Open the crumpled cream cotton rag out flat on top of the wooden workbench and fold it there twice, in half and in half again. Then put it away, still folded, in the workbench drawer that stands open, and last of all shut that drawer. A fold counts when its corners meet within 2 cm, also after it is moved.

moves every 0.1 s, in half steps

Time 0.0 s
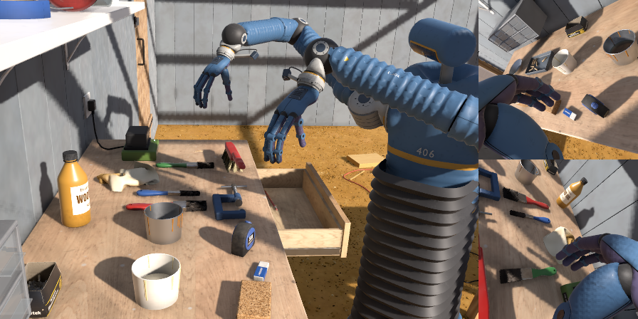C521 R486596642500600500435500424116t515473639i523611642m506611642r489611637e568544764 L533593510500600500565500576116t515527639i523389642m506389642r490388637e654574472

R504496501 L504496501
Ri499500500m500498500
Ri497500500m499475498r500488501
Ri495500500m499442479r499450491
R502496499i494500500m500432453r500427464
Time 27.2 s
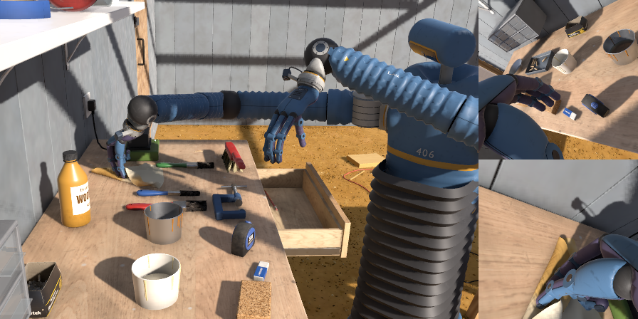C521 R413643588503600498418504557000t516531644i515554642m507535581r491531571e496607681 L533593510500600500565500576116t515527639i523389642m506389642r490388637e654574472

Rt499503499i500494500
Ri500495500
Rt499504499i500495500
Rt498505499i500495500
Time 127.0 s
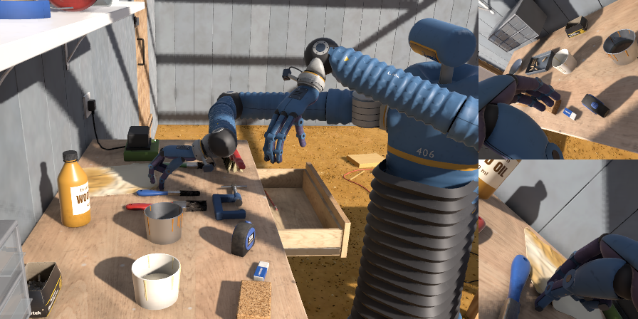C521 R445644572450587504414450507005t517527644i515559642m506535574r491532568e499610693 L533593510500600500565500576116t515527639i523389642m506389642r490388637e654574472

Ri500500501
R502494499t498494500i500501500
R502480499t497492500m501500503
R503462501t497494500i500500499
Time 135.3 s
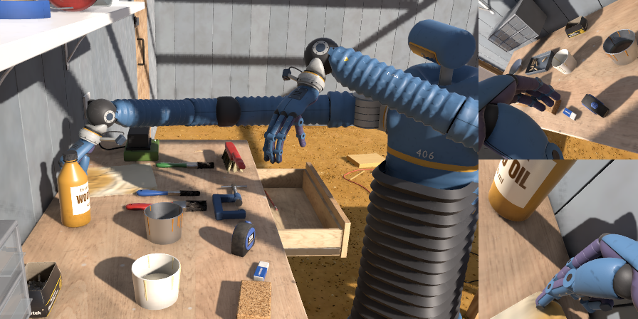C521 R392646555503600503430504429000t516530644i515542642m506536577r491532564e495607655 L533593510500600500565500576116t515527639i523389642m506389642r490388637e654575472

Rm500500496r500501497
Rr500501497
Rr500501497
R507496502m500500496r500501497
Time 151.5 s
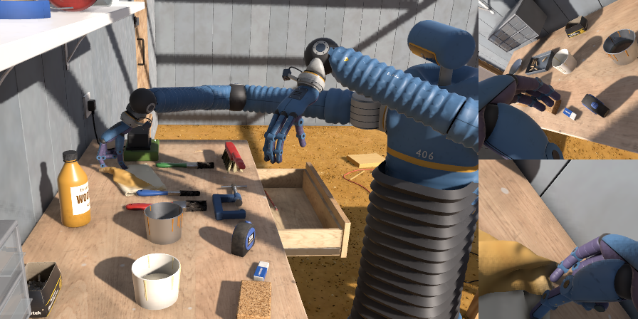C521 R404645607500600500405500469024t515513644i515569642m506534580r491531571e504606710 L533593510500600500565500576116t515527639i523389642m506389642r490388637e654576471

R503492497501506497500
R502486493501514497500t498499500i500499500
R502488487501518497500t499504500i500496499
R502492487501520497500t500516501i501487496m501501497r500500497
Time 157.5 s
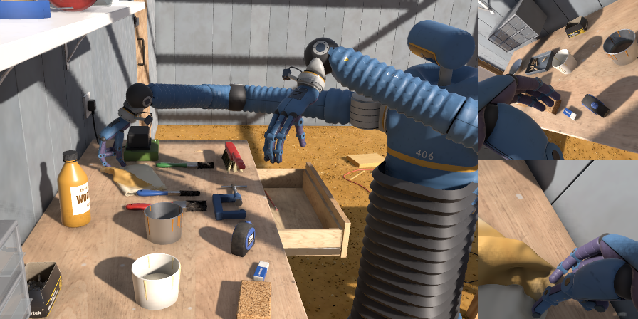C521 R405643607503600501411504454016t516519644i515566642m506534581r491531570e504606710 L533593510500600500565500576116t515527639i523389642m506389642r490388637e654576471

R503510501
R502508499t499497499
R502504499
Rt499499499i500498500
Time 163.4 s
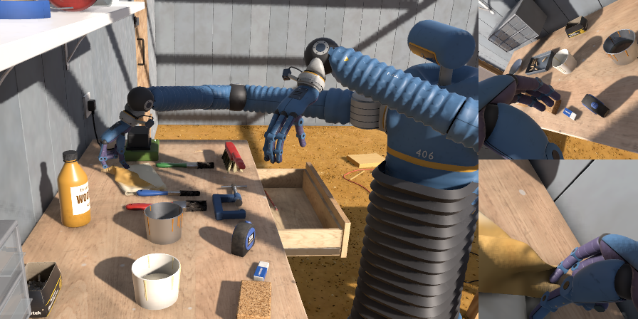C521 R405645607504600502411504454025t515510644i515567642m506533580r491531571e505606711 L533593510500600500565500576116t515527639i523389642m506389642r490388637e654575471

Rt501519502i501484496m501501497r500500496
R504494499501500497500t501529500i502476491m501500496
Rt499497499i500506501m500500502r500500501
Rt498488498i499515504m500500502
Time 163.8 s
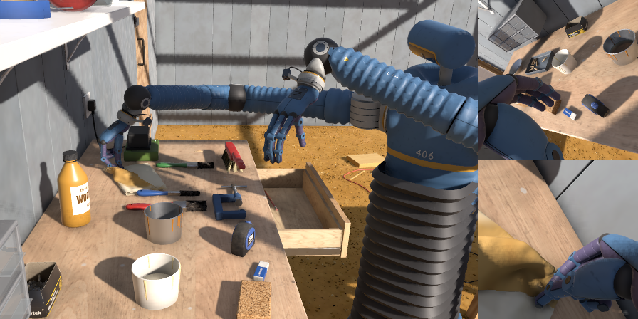C521 R405645607507600503411508454000t517530646i517550637m506535578r491531568e504606709 L533593510500600500565500576116t515527639i523389642m506389642r490388637e654575471

R502496499t497484498i498518506
Rt498495500i499506502m500500501
hold
Rt499500500
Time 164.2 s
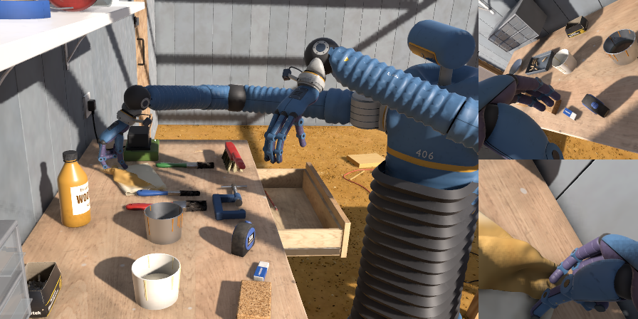C521 R405645607507600503411508454020t516516645i515567642m506535580r491531570e504606708 L533593510500600500565500576116t515527639i523389642m506389642r490388637e654575471

R504496501500502500500t499500500
R506496500502516499500
R508494498501528497500
R506494498502522499500
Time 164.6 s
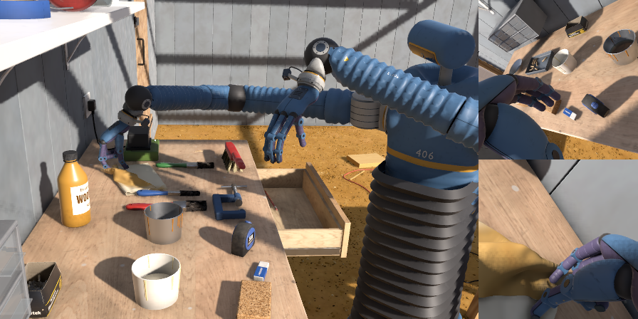C521 R406645607509600503406509466019t516516645i515567643m506535580r491531570e503606708 L533593510500600500565500576116t515527639i523389642m506389642r490388637e654575471

R504496501501508502500t499501500i500498500
R502496499t499502500i501495499
R497496499500500500500t499512500i501487496m501500498r500501498
R497496497499500498500t500523500i502478492m501500496r500500496
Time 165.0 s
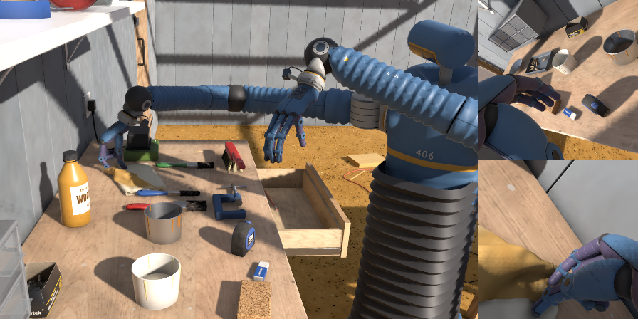C521 R405645607508600503406509467009t517522645i516558640m506535579r491532569e503606707 L533593510500600500565500576116t515527639i523389642m506389642r490388637e654575471

R497496499t500531498i502474489r500500496
R497494499501500497500t500527497i502480492m500500496r500500496
R497494499t499519497i501488496m500500496r500501496
R497496497t500514498i502490498
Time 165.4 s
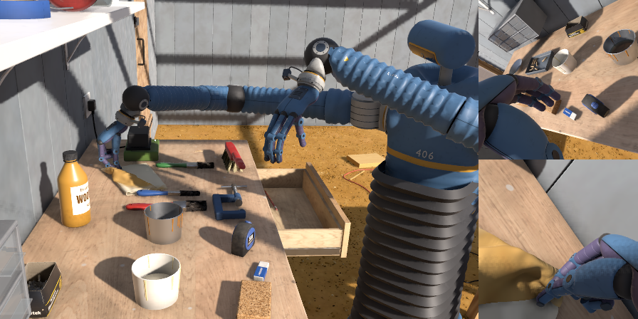C521 R404645606510599503406510467000t517533645i515549638m506536576r491532564e503606705 L533593510500600500565500576116t515527639i523389642m506389642r490388637e654575471

R497496499501500497500t499512499i501492499m500500496r500501497
R497494499t499509499i501493499m500500496r500501497
R499494498t499505499i501496499r500501497
Rt499503499i501497500m500500496r500501497
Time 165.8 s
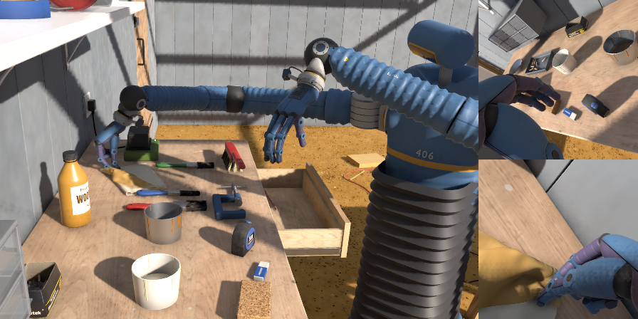C521 R403645606511599504406512467000t517533645i516549640m506537574r491534560e502606704 L533593510500600500565500576116t515527639i523389642m506389642r490388637e654575471

Rt498501500i500499501r500502498
R503494501498500507500t498500500i499500501r500501500
R504492501495500512500t499503500i500497500m501498498r500499503
R505492503497500509500t500513498i502489495
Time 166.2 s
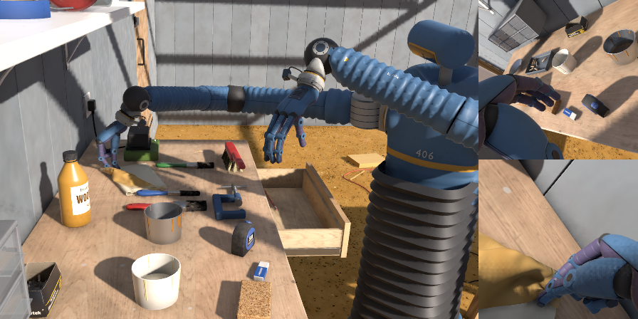C521 R403645606506600502406506467000t516533645i516549641m506536573r491534561e503606706 L533593510500600500565500576116t515527639i523389642m506389642r490388637e654575471

Rt500525496i503480490
Rt501530495i504476487m500500496r500501499
Rr500501497
R502496499t501530495i503475487m500500496
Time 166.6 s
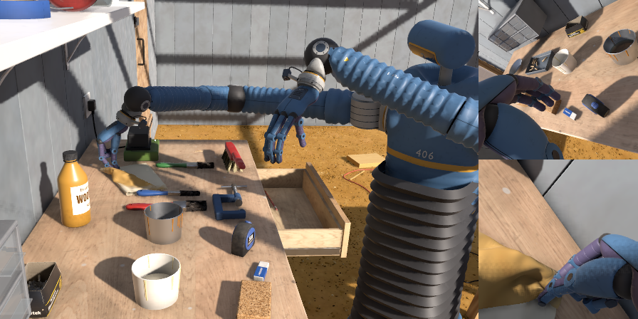C521 R403645606505600502406506467000t515534644i515548641m506537572r491534560e503606707 L533593509500600500565500576116t515527639i523389642m506389642r490388637e654575471

Rr500501498
hold
Rm500500496r500501499
Rt501530494
R506490500
R507482502m501500496
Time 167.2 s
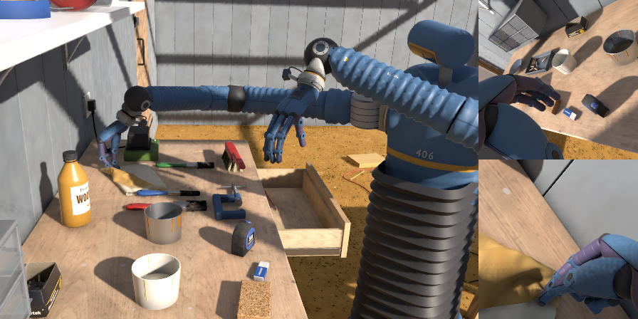C521 R404644606505600502406506467000t516534644i516548641m506537570r491536558e503606707 L533593510500600500565500576116t515527639i523389642m506389642r490388637e654575471

R509472503
R510468505
R510470505
R507476502
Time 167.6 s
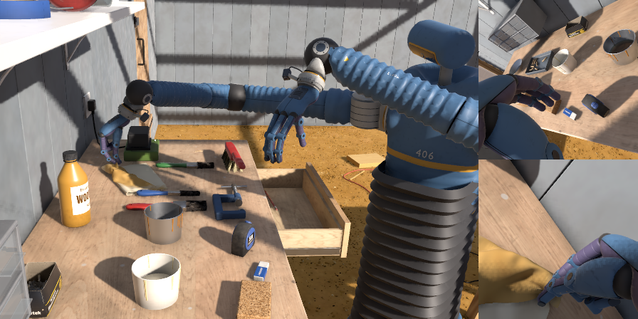C521 R405639607505600502406506467000t516534644i516548641m507537569r491536558e503605707 L533593510500600500565500576116t515527639i523389642m506389642r490388637e654575471

Re498494494
hold
hold
hold
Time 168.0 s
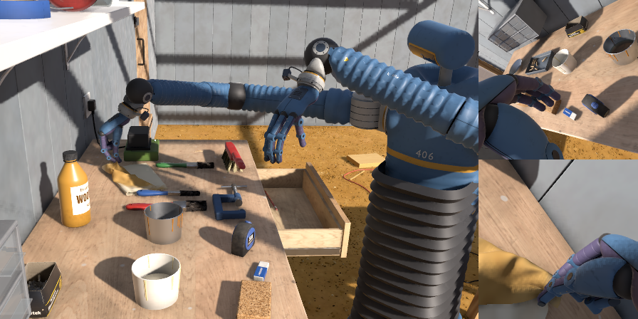C521 R405638607505600502406506467000t516534644i516548641m507537569r491536558e503604708 L533593510500600500565500576116t515527639i523389642m506389642r490388637e654576471

R513486508499496503500
R526480515498492507500
R542478526496486508500
R555484533496480506500
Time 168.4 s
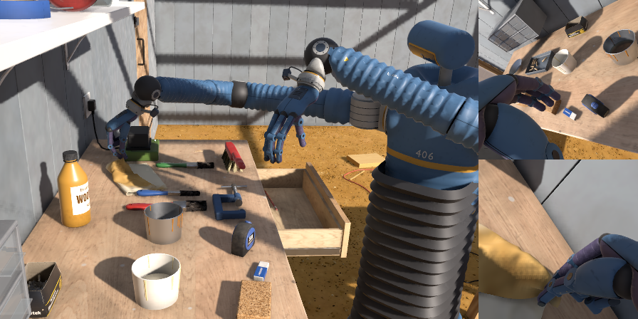C521 R411636611501600500408501460000t516534644i516548641m507537569r491536558e506603715 L533593510500600500565500576116t515527639i523389642m506389642r490388637e654576471

R556496537497480505500
R550508532501482502500
R537514524499488498500
R523512513499494498500
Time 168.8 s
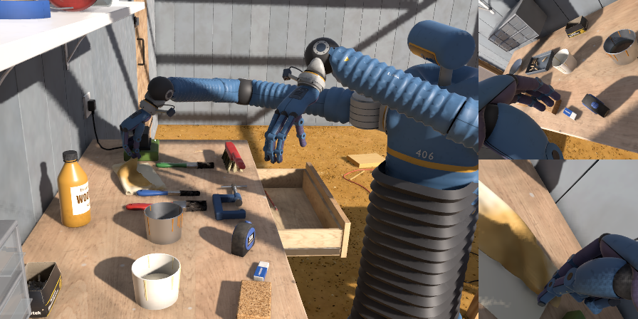C521 R420638616500600500413500450000t516534644i516548641m507537569r491536558e512603727 L533593510500600500565500576116t515527639i523389642m506389642r490388637e654576471

R511506507
hold
hold
hold
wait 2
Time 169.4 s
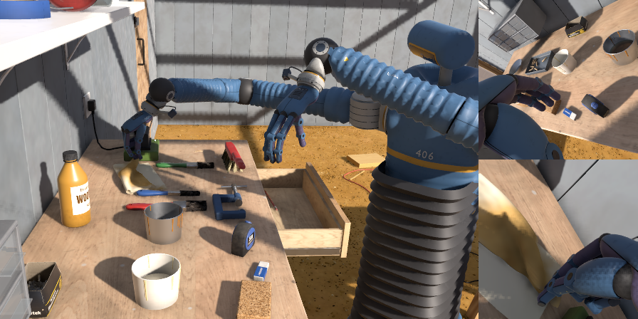C521 R420639617500600500413500450000t516534644i516548641m507537569r491536558e513603728 L532593510500600500565500576116t515527639i523389642m506389642r490388637e654576471

R514504504
R523514507
R526518510
R525516511
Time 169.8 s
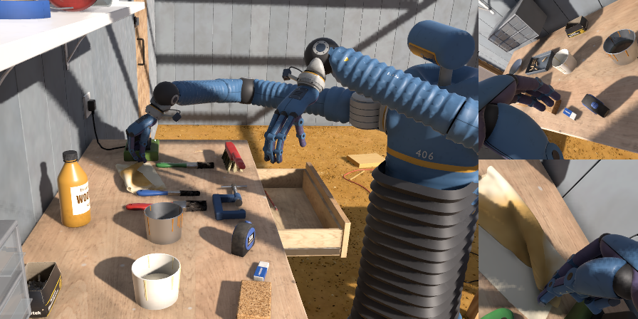C521 R424643619500600500413500450000t516534644i516548641m507537569r491536558e515603731 L533593510500600500565500576116t515527639i523389642m506389642r490388637e654576471

R517508507t500520498i502484492m500499500r500499503
Rt499502500i500501498m500500502r500498506
Rt499489500i500512501m500498506r500495509
Rt499486500i500514501r500497509
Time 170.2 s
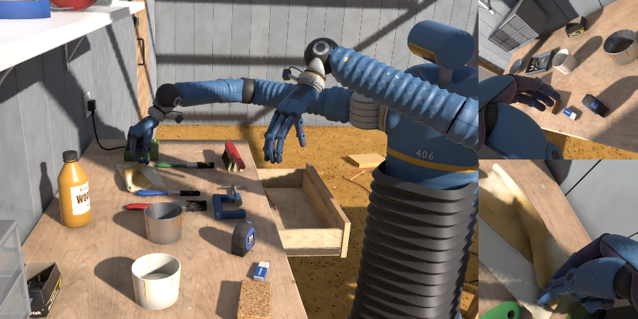C521 R425644619500600500413500450001t517530644i516554641m506536572r491532565e516603733 L533593510500600500565500576116t515527639i523389642m506389642r490388637e654576471

R503496501t498486500i499513502m500499504r500499507
Rt498494500i499505501m500500503
Rm500500503
R504492499t498497500i500501500
R504476499t499496500i501502500m501500503
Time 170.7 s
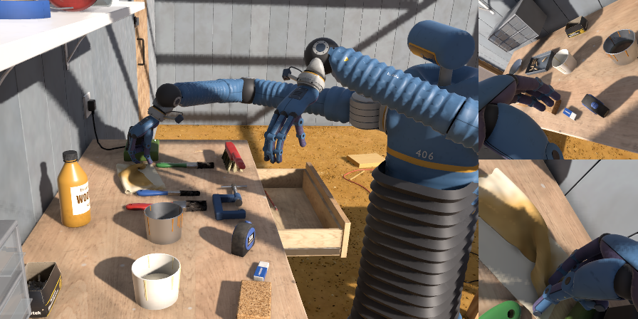C521 R425644619500600500413500450013t516521644i515563642m506534575r491532571e516603733 L533593510500600500565500576116t515527639i523389642m506389642r490388637e654576471

R505456496t499498500i501501500
R511430490500504500500t499496500i500503500
R523412480500508500500t498494500i499504500m500500503
R538406467500514500500
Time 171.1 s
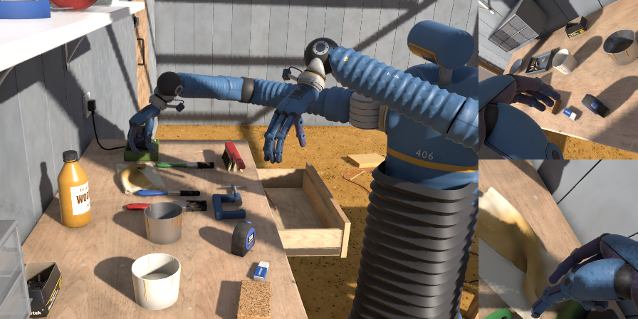C521 R428631617500600500412500452018t517517645i515567642m506534576r491532571e515602730 L533593510500600500565500576116t515527639i523389642m506389642r490388637e654576471

R552412458500522500500i500502500
R560416451500526500500m500500503e473488456
R559422454500524500500
R547436464500518500500m500501503
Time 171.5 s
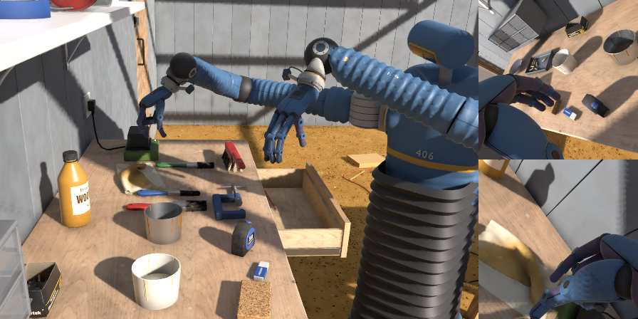C521 R439614608500600499405500468022t516514645i515568642m506533578r491532571e510600723 L533593510500600500565500576116t515527639i523389642m506389642r490388637e654576471

R532458477502512499500
R517478488502506499500
L503496501
hold
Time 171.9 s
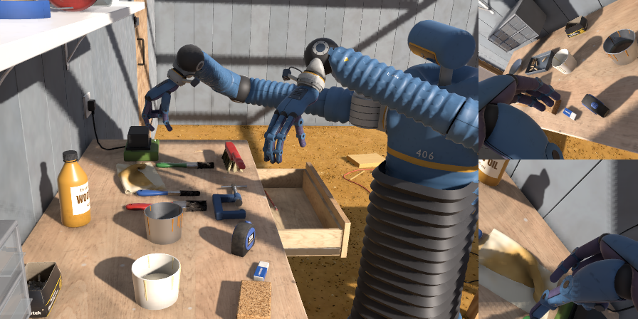C521 R443609604500600500404500473023t516514645i515568642m506534579r491532571e508599719 L533593510500600500565500576116t515527639i523389642m506389642r490388637e654576471

hold
R499508490499498504500t499501500i500498500
R493526479496496508500
R488552462495492512500t499503500i500496499m501500499r500500498
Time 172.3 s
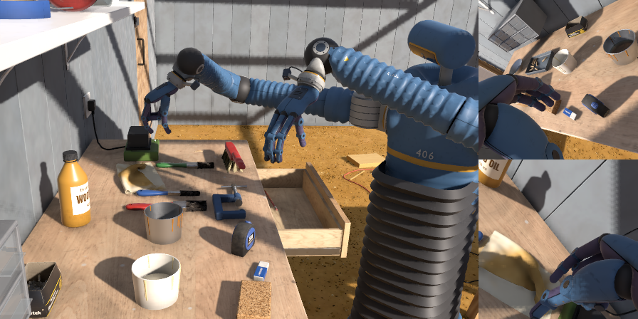C521 R441612602497600499404497472021t516514645i515567642m506534579r491532571e508600719 L533593510500600500565500576116t515527639i523389642m506389642r490388637e654576471

R483570453495488516500t499502500i500499500m501500501r500499500
R480578445494486519500t499502500i501497499m501500500r500500499
R479574448494488519500t498500500i500502501m500500502r500500501
R485558459494490514500
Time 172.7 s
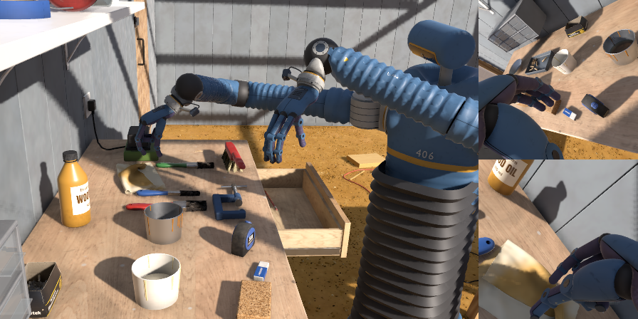C521 R436628591485599495408484464019t517516645i516565642m507534579r491532570e507604717 L532593510500600500565500576116t515527639i523389642m506389642r490388637e654576472

R491540473495492510500e498506494
R498518486496496508500
hold
hold
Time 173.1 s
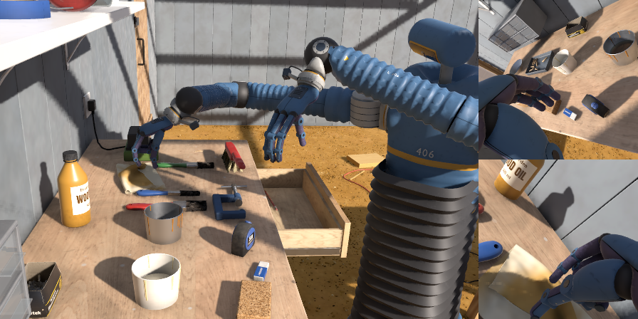C521 R434634587480598492410479461020t516515645i515567643m506534579r491532570e507604717 L533593510500600500565500576116t515527639i523389642m506389642r490388637e654575472

hold
R502498493503500495500i500499500
R506504486505500488500t499501500i500496499
R508510474508500480500t499503500i500495499m500500498r500500497
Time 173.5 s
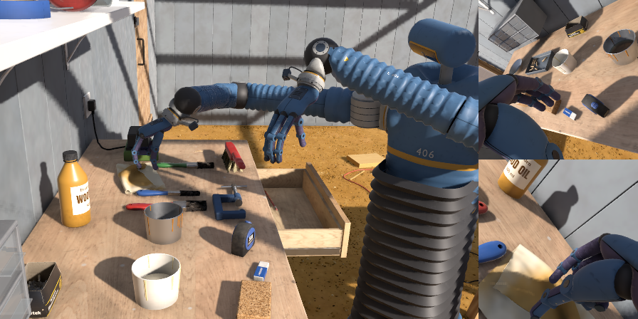C521 R435635586485599493410483461020t516515645i515566642m506534579r491532570e506605714 L533593510500600500565500576116t515527639i523389642m506389642r490388637e654575472

R510516465511500475500t499501500i500500499m500500501r500499500
R509518463512500473500i500502500r500500501
R509520468511500475500
R508522479507500483500 L504496501
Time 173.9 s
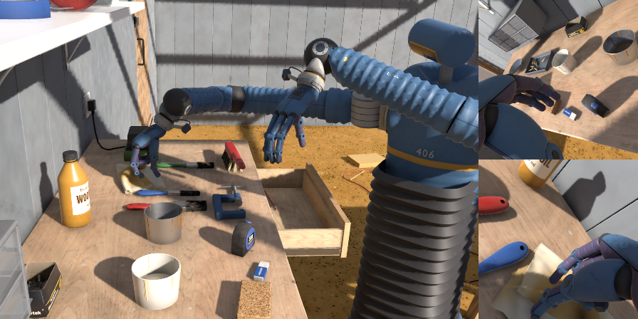C521 R437640579503600501408504460019t516516645i515566642m506535579r491531571e502606702 L532593510500600500565500576116t515527639i523389642m506389642r490388637e654575472

R505522488504500492500
R503518497501500497500
R504512499e499502496
Re497496497
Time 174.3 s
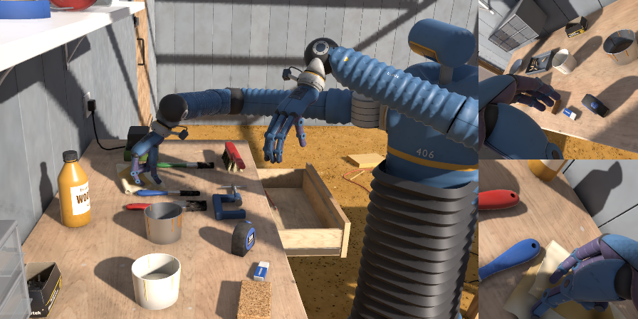C521 R438645578507600503409508460019t516516645i515566642m506535579r491532571e501607700 L533593510500600500565500576116t515527639i523389642m506389642r490388637e654575471

Ri500499500
R500496500t499499499i500501500
R497494499t499510501i501491498m501500500r500500498
R497496499501500497500t500522500i502480493m501500496r500500496
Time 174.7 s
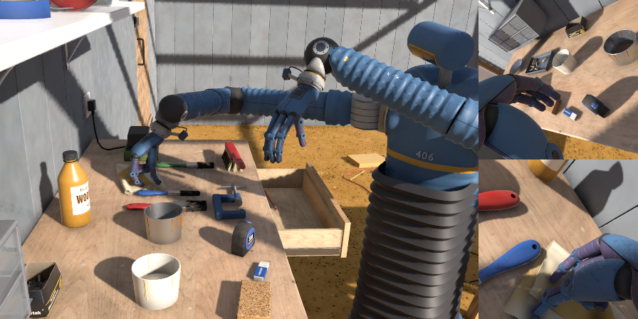C521 R437645577507600503409508460017t516517645i515564641m506535579r491532571e501606700 L533593510500600500565500576116t515527639i523389642m506389642r490388637e654576471

R497496499t500532499i503473489
R497496497t500528497i502479491m500500496r500500496
R497496497t499523496i501486495m500500496r500501496
R497496497501500497500
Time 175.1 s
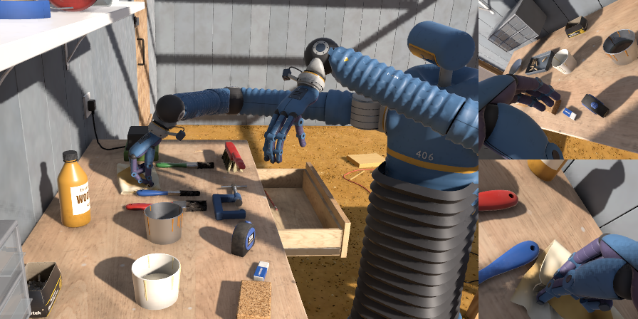C521 R436645577509600504409509460000t517536645i516547636m506537576r491532565e500606698 L533593510500600500565500576116t515527639i523389642m506389642r490388637e654576472

R497496499t499519497i502487496m500500496r500501497
R499496498t499514498i502490498m500500496r500501497
Rt498507498i501494499r500501497
R504494501497500505500t498503499i500497500m500500496r500501497
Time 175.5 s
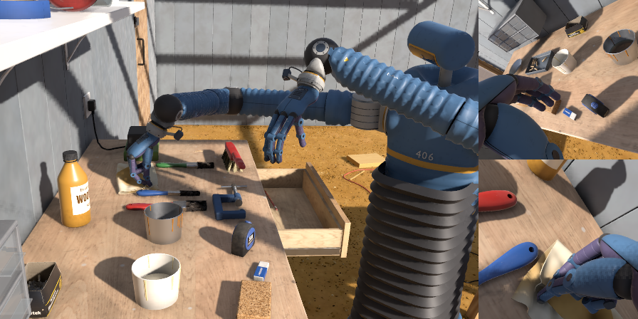C521 R435645576510599504409511461000t517536645i516547639m506538573r491533561e500606697 L533593510500600500565500576116t515527639i523389642m506389642r490388637e654576471

R504494501497500509500t498506499i500495499r500501497
R504494501497500509500t499519497i502486494r500501499
Rt500528495i503479489m500500497r500501499
Rt501528495i504478489
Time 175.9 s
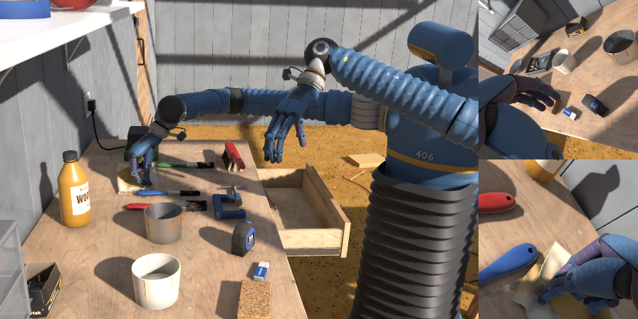C521 R435645576505600502408505460000t517536644i515547639m506538571r491535559e500607699 L533593510500600500565500576116t515527639i523389642m506389642r490388637e654576471

Ri504477488r500501499
Rm501500497
Rt501527494i504476487
hold
hold
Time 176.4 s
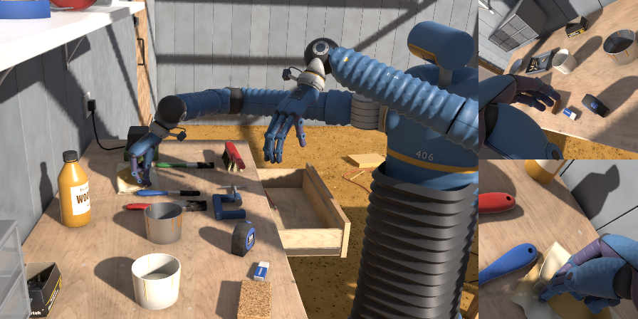C521 R435645576505600502408505460000t517538644i516547640m507539570r491536558e500607699 L533593510500600500565500576116t515527639i523389642m506389642r490388637e654576471

R503496501m500499497
hold
R503496501i504475487
hold
Rt501528494
Rm500499497
Rt501529494
R504490501e500488494 Le494494502
R506482500
